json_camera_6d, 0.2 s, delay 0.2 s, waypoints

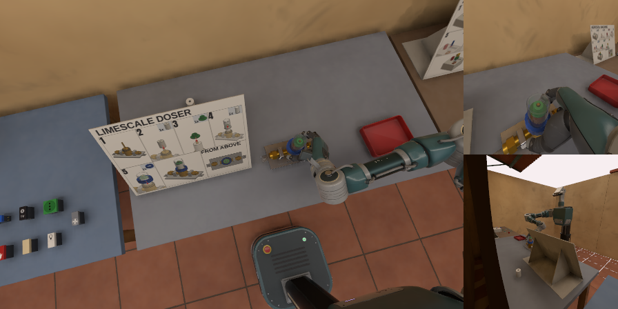R 219 -26 786, -44 -8 90, 58 -79 22, 73, tips 15 3 124, 24 91 125, 6 91 126, -10 40 66, -21 39 60. Base. Camera 832, -1 -27 -96
{"arm": {"position": [0.219, -0.026, 0.786], "rotation": [-0.689, -0.612, -0.389, 0.578, -0.787, 0.215], "gripper": 0.073, "thumb": [0.015, 0.003, 0.124], "index": [0.024, 0.091, 0.125], "middle": [0.006, 0.091, 0.126], "ring": [-0.010, 0.040, 0.066], "little": [-0.021, 0.039, 0.060]}, "base": [0.000, 0.000, 0.000]}

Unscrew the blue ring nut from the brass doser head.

{"arm": {"position": [0.219, -0.026, 0.786], "rotation": [-0.690, -0.611, -0.389, 0.576, -0.788, 0.215], "gripper": 0.055, "thumb": [0.015, 0.013, 0.124], "index": [0.024, 0.080, 0.125], "middle": [0.006, 0.081, 0.126], "ring": [-0.010, 0.041, 0.066], "little": [-0.021, 0.039, 0.060]}, "base": [0.000, -0.001, 0.001]}
